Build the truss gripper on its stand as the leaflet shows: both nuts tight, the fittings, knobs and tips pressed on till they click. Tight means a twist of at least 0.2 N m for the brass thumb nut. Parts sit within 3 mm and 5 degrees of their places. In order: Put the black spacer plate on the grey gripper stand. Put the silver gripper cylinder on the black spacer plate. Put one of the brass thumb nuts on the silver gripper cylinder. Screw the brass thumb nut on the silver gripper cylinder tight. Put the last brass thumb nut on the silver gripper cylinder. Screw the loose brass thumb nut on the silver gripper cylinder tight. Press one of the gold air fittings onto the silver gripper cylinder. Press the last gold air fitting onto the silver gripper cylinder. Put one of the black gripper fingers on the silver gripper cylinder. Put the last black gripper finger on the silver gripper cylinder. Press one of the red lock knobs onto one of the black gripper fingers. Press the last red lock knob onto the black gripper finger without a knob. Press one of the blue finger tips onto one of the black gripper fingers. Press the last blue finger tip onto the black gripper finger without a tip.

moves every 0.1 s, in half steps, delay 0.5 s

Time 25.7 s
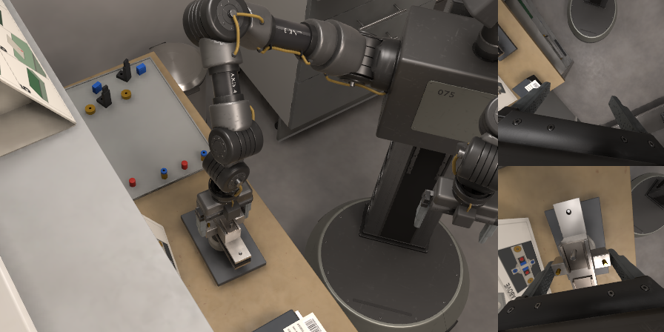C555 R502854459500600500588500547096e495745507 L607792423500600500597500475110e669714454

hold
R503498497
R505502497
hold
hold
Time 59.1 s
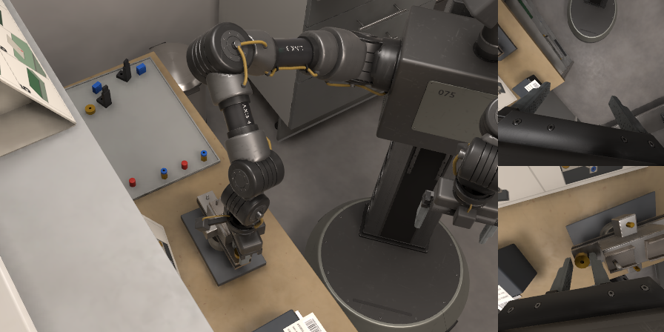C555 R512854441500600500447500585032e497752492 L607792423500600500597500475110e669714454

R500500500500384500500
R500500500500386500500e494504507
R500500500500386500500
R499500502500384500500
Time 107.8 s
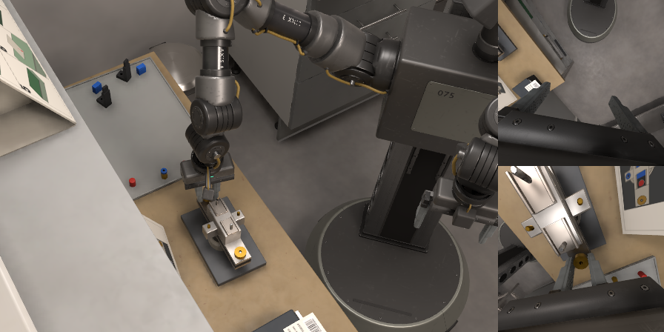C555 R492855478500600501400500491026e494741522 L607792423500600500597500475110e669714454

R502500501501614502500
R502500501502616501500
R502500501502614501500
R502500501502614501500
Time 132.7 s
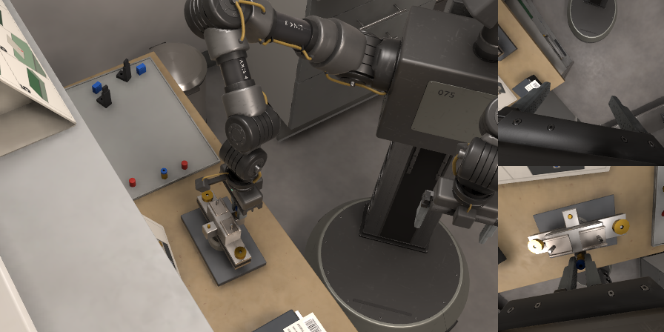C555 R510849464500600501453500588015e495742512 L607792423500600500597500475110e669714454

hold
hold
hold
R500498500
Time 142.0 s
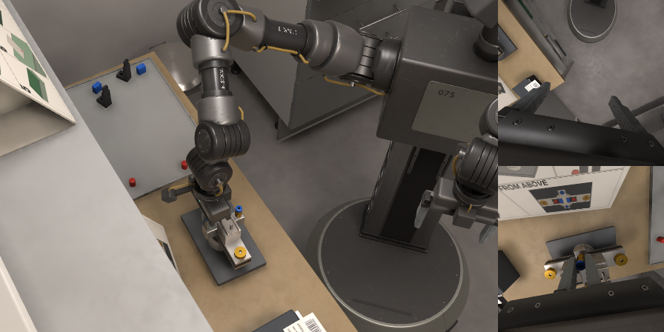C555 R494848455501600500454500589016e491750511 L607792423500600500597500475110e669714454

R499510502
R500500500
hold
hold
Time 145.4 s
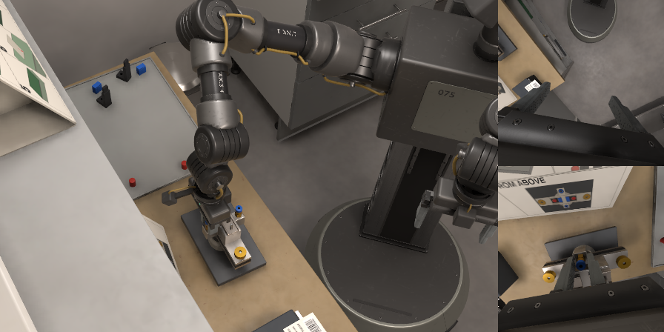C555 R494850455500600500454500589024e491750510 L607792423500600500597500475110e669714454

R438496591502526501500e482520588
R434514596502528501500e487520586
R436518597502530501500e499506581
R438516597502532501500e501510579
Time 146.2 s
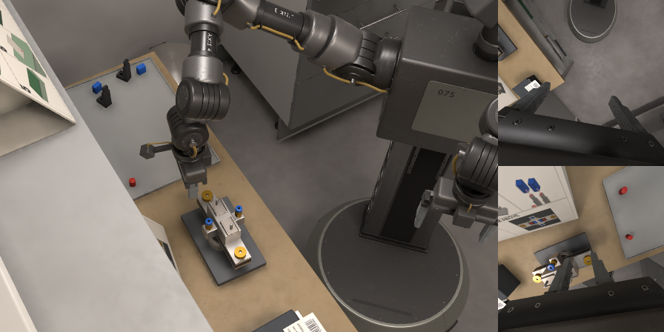C555 R480838476501600499473501596036e489749537 L607792423500600500597500475110e669714454

R434516596502538501500
R436516597501538502500
R436514597501536502500
R436514597502536501500
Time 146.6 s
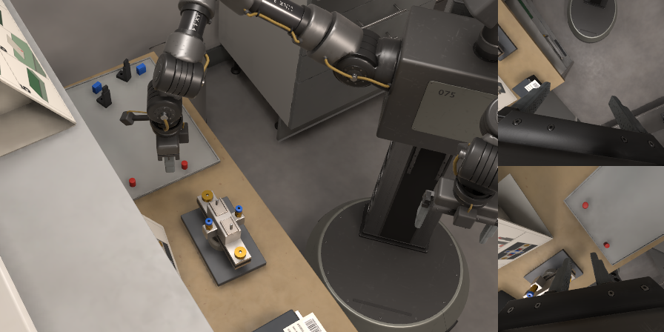C555 R467841495500600500496500600036e490750550 L607792423500600500597500475110e669714454

R434514596500534500500
R435514594499534502500
R435514594501532502500
R435514594501530502500
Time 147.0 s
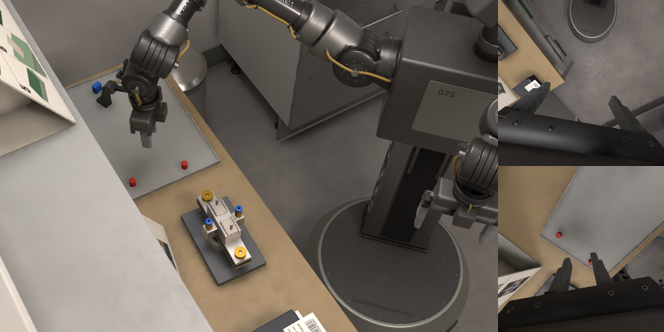C555 R454844514501600500522500598036e492753560 L607792423500600500597500475110e669714454

R440514591502526501500
R447514581502522501500
R454512570502518501500
R462510554501512502500
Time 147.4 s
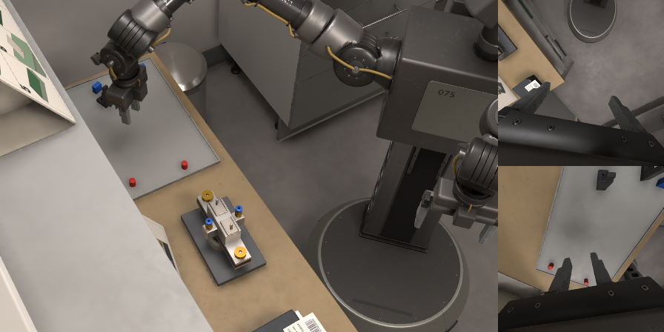C555 R441847533500600499545501590036e492756563 L607792423500600500597500475110e669714454

R472506542501508502500
R485502523
R495500511500502500500
hold
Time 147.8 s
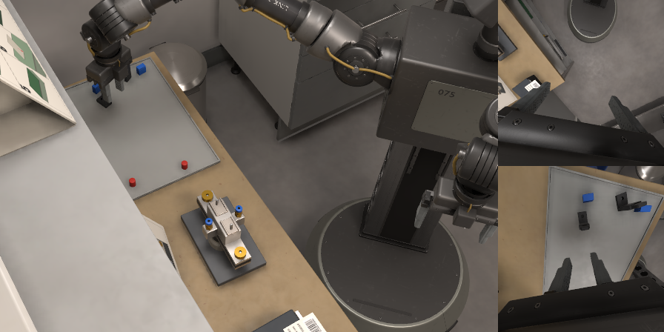C555 R429850551501600500559500580036e489761561 L607792423500600500597500475110e669714454

R501500498
hold
hold
R500520500
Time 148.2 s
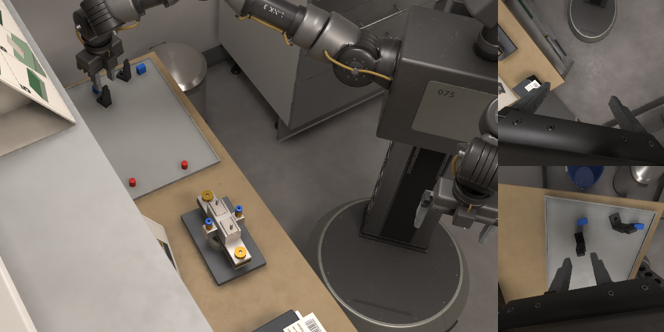C555 R425851558500600500563500577036e487764560 L607792423500600500597500475110e669714454

R499542502500498500500
R499556502
R498552501
R498542499
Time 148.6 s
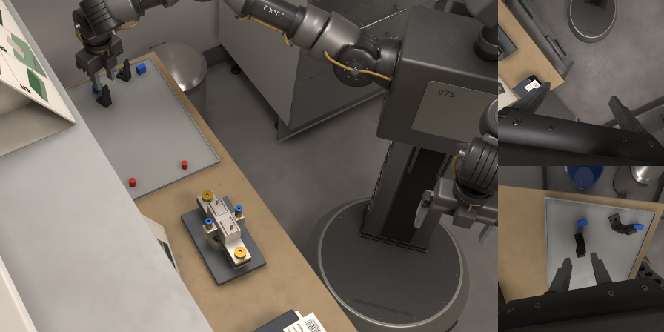C555 R424851558500600500564500577036e487764560 L607792423500600500597500475110e669714454

R500530500
R502516501
hold
hold
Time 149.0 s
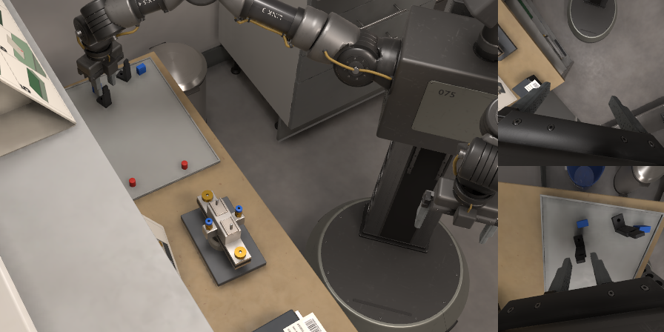C555 R424859558500600500563500578036e486770560 L607792423500600500597500475110e669714454

hold
R500500500500498500474
hold
hold
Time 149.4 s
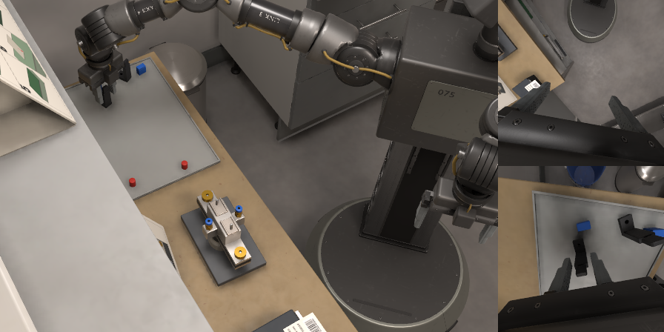C555 R424865558500600500563500578036e485773560 L607792423500600500597500475110e669714454

hold
hold
hold
hold
hold
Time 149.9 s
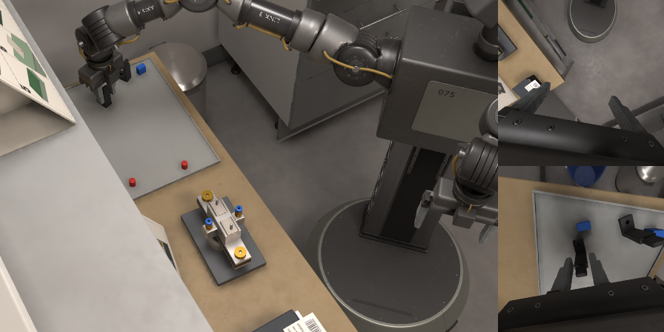C555 R424865558500600500562500578021e485773560 L607792423500600500597500475110e669714454

R509476488500502500500
R522456471
R543446450500504500500
R563454430500506500500
R570462418500508500500
R571466416500510500500
R569468413499512498500
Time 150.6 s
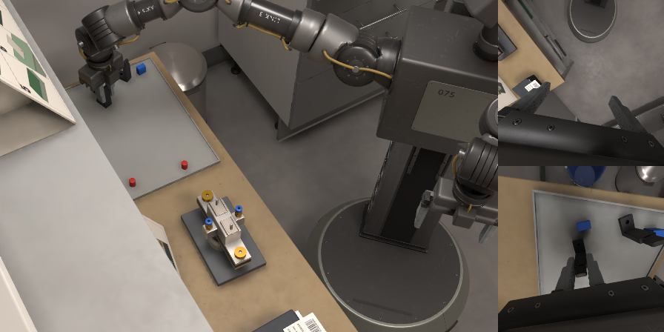C555 R425863557500600500563500578021e486769561 L607792423500600500597500475110e669714454

R568468411499512498500
R570468409499512498500
R570466409500512500500e503478482
R571466407500512500500e500474471
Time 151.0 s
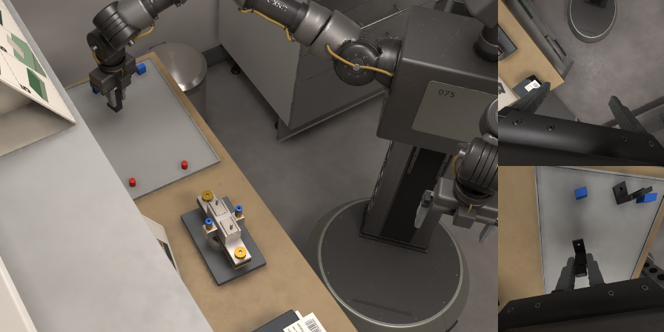C555 R437854543499600501566500575021e491761566 L607792423500600500597500475110e669714454

R571468407501512498500e500466461
R570470409499512498500e497472458
R570472411499512498500e501462451
R571470414499514498500e500468448
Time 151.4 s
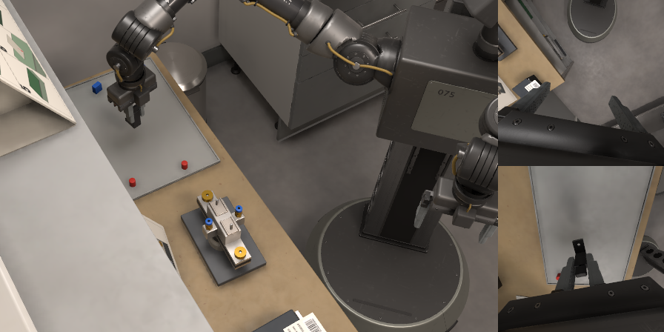C555 R450848525500600500572500569021e492757566 L607792423500600500597500475110e669714454

R572470412499514498500e499474444
R572468410498512499500
R572466410498512499500
R572466410499512498500
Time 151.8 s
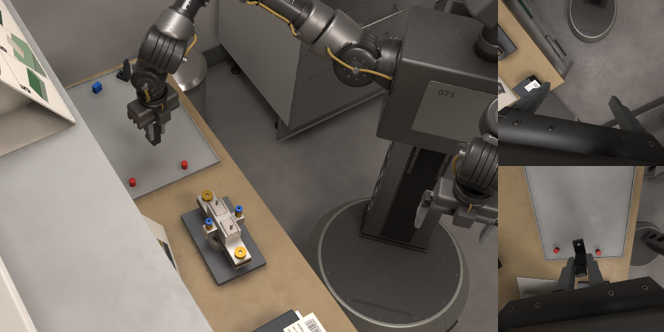C555 R464841508499600501577500563021e492751558 L607792423500600500597500475110e669714454

R572468412499510498500
R567470415501508498500
R561474421501508498500
R554486430499508498500e514484435
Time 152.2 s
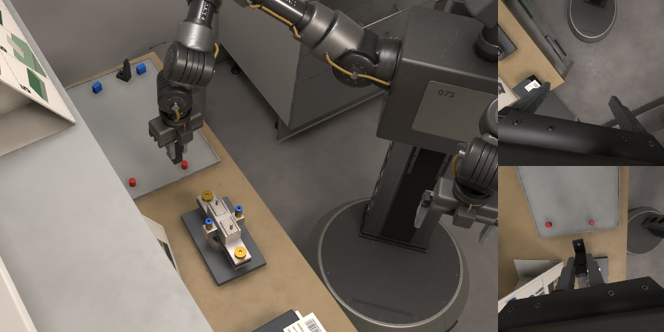C555 R478835490499600500583501556021e492745546 L607792423500600500597500475110e669714454

R545500442e507494446
R529514462499504498500e500504461
R514524479
R506520491
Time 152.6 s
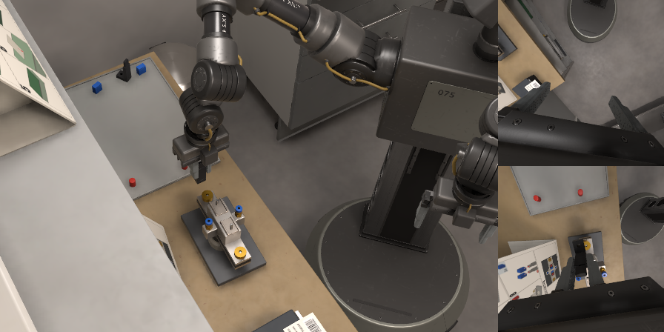C555 R492829473499600501586500551021e496737530 L607792423500600500597500475110e669714454

hold
hold
hold
hold
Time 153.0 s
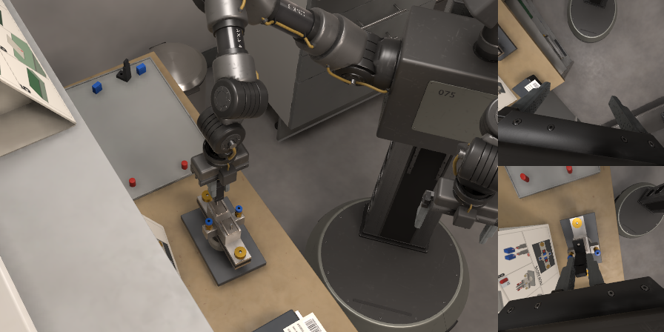C555 R499829464500600501588500548021e497736522 L607792423500600500597500475110e669714454

hold
R500504500499500502500
R502506501
R504510501
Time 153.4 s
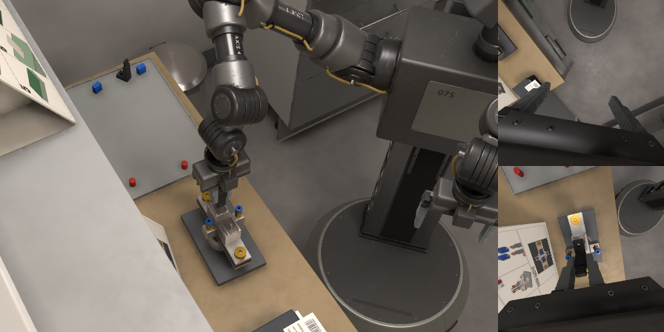C555 R500831463500600500588500547021e496738521 L607792423500600500597500475110e669714454

R502510501
R501510498
R501508498
R500510500
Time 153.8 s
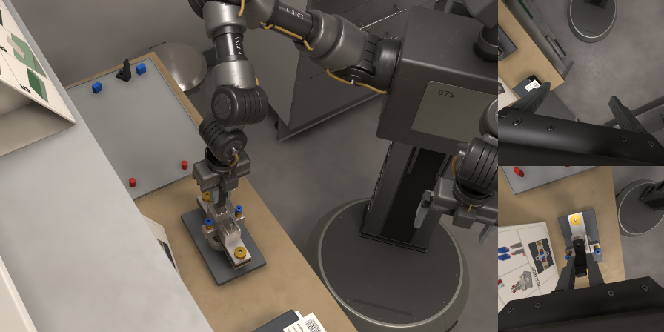C555 R500832463500600500588500547021e496738521 L607792423500600500597500475110e669714454

R500510500
R499510502
R499510502
R499510502
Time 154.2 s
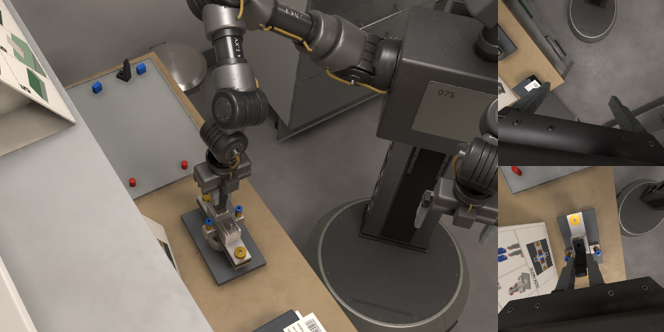C555 R500834463500600500588500547021e496739520 L607792423500600500597500475110e669714454

R499510502
R500512500
R500500500500500500500
hold
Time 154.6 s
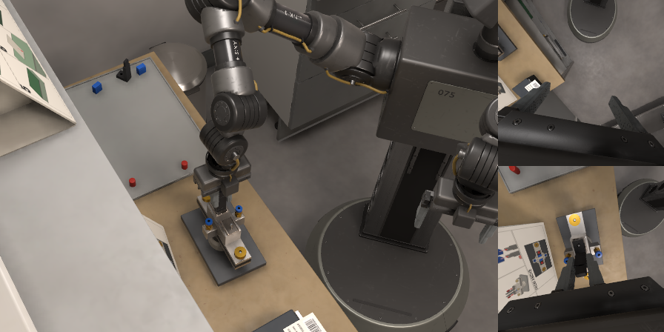C555 R500836463500600500588500547021e495740520 L607792423500600500597500475110e669714454

hold
hold
hold
hold
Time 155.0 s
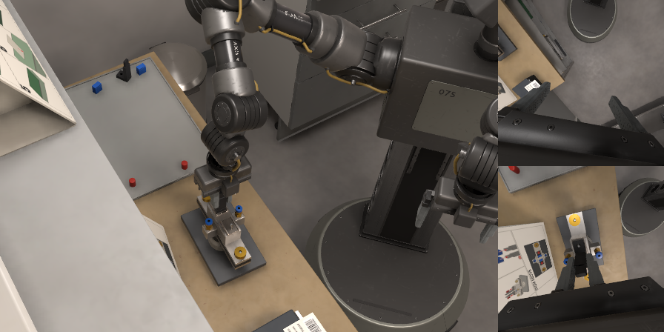C555 R500836463499600500588501547021e495740519 L608792423500600500597500475110e669714454

hold
R500500500502500499500
R502498501
R502502499
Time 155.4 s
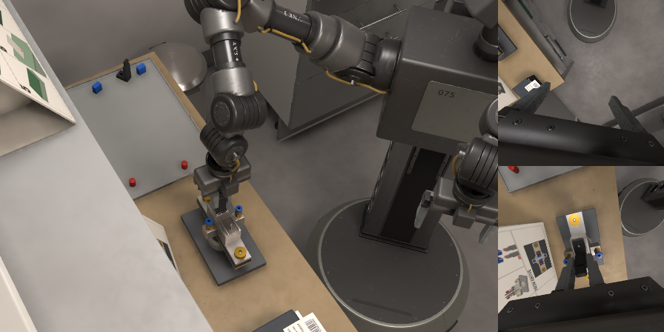C555 R500836463499600499588501547021e495740520 L607792423500600500597500475110e669714454

R501506498
R500510500
R502512501
R502510501
R500500500
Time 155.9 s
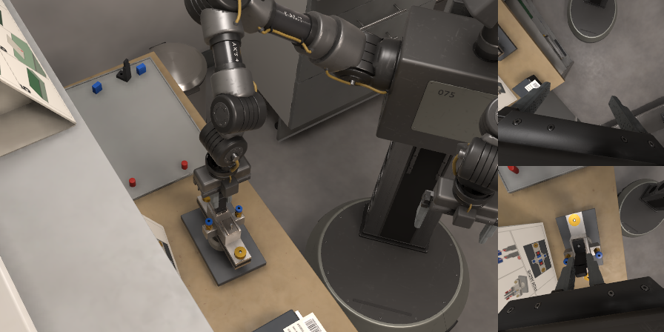C555 R500836463500600501588500547021e495740519 L607792423500600500597500475110e669714454

hold
hold
hold
hold
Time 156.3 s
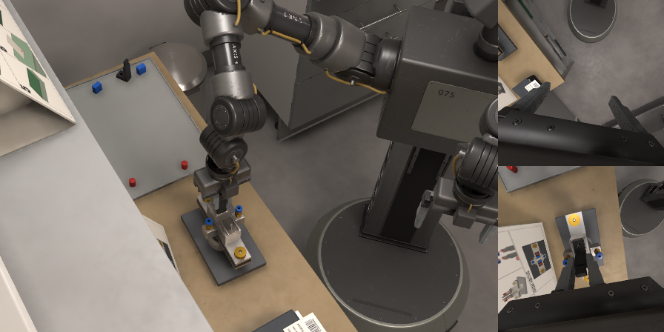C555 R500838463499600500588500547021e495741518 L607792423500600500597500475110e669714454

hold
R502500501500500500514
R502500501501500498509
hold
